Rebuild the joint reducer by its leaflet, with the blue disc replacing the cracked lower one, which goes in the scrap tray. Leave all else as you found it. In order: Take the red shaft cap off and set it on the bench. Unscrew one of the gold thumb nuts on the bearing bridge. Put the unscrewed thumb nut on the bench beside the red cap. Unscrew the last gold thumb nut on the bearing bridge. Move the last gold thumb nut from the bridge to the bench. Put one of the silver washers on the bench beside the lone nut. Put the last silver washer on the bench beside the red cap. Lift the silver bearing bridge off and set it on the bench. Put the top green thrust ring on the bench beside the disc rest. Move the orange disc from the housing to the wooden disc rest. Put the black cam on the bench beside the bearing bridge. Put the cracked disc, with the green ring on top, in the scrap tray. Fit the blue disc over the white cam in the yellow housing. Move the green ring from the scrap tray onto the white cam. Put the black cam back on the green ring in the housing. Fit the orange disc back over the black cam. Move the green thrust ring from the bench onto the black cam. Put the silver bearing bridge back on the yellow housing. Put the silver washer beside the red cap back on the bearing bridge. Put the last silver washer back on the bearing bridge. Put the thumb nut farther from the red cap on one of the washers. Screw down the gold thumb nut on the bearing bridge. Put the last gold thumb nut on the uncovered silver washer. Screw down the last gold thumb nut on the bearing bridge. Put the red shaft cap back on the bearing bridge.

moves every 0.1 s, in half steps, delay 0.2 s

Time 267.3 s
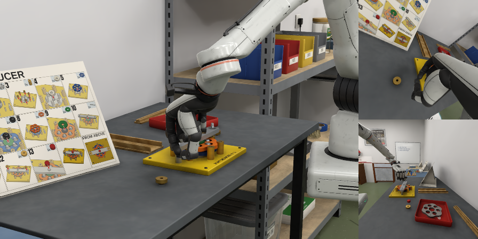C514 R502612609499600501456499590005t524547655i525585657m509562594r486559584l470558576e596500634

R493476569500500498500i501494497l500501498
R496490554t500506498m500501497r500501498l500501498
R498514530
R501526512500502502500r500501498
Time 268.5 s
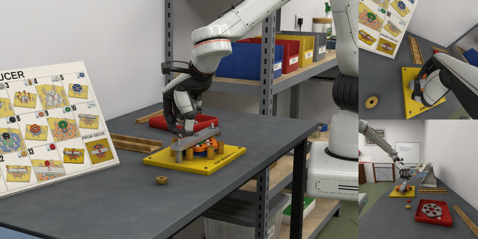C514 R500606628500600500457500590006t524547655i525585657m509564591r486560581l469559573e602497643

hold
hold
R502502502m500500501r500500501l501499501
R504506502
R504508500
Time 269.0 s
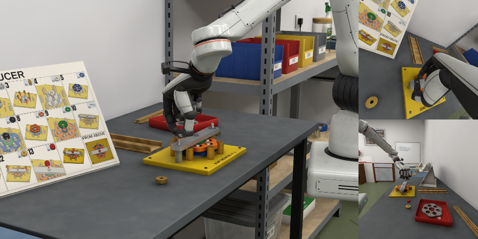C514 R500606628500600500457500590006t524547655i525584656m509563593r486559583l469558575e602497643

R502508500
R502508502
R502508504
R502508502
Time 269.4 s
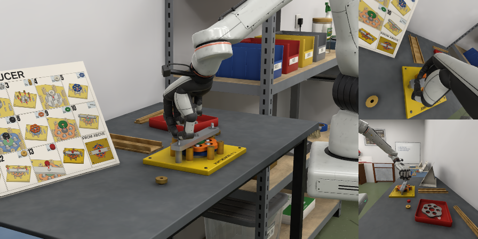C514 R500608628500600500457500590005t524547655i525584656m509563594r486559584l470557576e601497643

R502510502
R500508502t501504498r500500499
R500508502i500496499m500500499r500500498l500501499
R500506502m500500498r499501498l500501498
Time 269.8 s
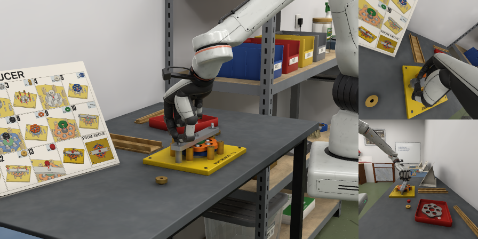C514 R500610628500600500457500590005t524547655i525584656m509563594r486559584l470557576e600497642

R502508502i501496499r499501498
R502506502500500500500t502505498m500501498r500501498
Rm500501498r500501498l500501498
R502498502i500497499m501500500r500500499l501500500
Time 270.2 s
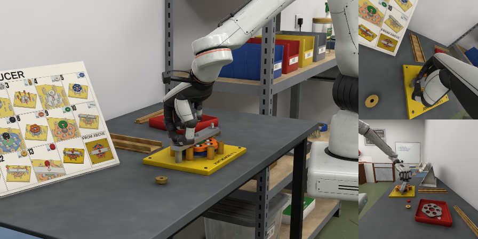C514 R500612628500600500457500590005t524547655i525584657m509563592r485560582l469558575e600497642

Rm500499502r500499501
Rr500499502l501499502
Rt500504498m500500502
hold
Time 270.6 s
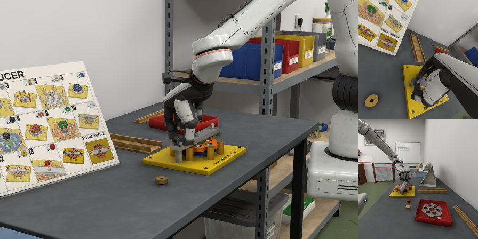C514 R500612628500600500456500590005t525547655i525584657m509563592r486560581l469558574e600497642

hold
R500500502
R498498498
R496498498m500500501r500500501l501500501
